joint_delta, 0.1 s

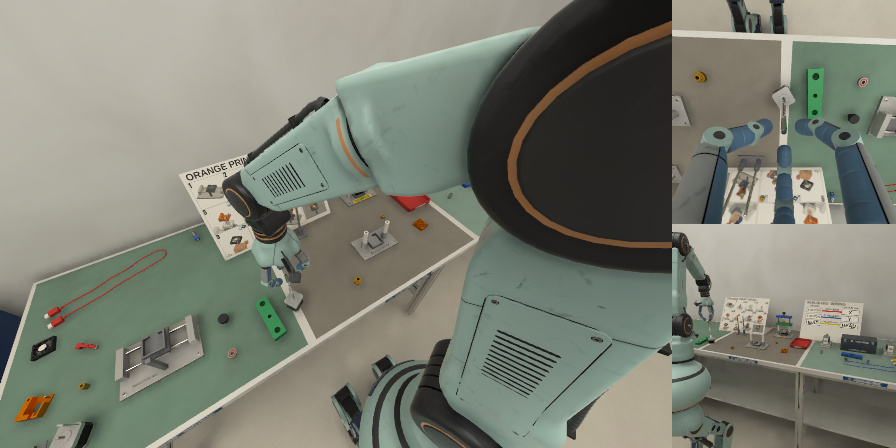R joints -22 0 120 -4 52 -38, 335 135 181, 1 0 -100, 47 88 1, 30, tips 0 -24 146, 20 12 147, -20 12 147. Torso joints 255. Base. Head -31 48. Camera 41 169 652, 57 -34 -74, -52 -86 0

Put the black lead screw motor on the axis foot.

R504532528497439501501t500500500i500500500m500500500 B500500500
